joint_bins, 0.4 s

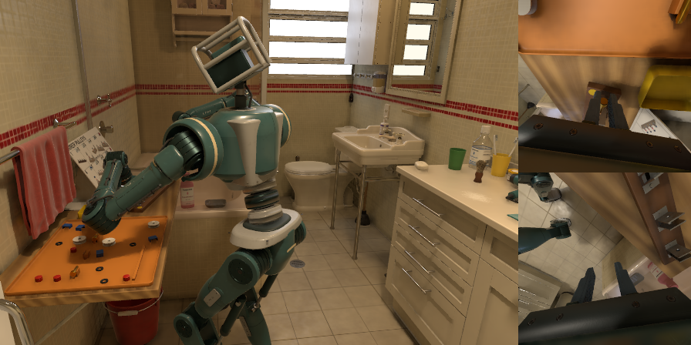R joints 107 36 -109 110 -83 85 -23, 422 -159 144, 1 -14 -99, 100 6 0, 36. L joints 41 36 -45 107 60 -87 -12, 467 119 52, 17 -34 -92, 89 46 0, 15. Torso joints 356. Base. Camera -644 957 590, 51 -81 -30, -85 -53 2

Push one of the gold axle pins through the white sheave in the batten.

128 128 128 128 128 128 128 83 130 124 126 125 126 128 129 20 128 128 128 128
